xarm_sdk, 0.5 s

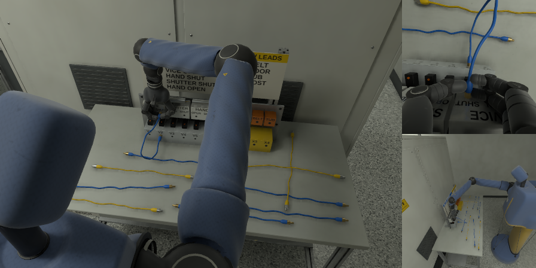R 897 60 145, 1 0 -100, -3 100 0, 6, tips 0 -15 158, 15 11 160, -15 14 160. Base. Camera -106 -270 1073, 70 10 -71, 14 -99 0
arm.set_servo_cartesian([897.1, 60.4, 144.8, 180.0, 0.5, -178.5])
arm.set_gripper_position(31)
arm.move_thumb(0.0, -15.3, 158.1)
arm.move_index(15.2, 11.2, 159.8)
arm.move_middle(-15.2, 14.5, 159.6)
base.move(0.0, 0.0, 0.0)

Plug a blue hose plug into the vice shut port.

arm.set_servo_cartesian([895.4, 60.4, 145.6, 180.1, 0.1, -178.9])
arm.set_gripper_position(122)
arm.move_thumb(0.0, -24.0, 159.1)
arm.move_index(15.2, 22.5, 159.9)
arm.move_middle(-15.2, 22.0, 159.7)
base.move(-0.3, 0.0, 0.0)
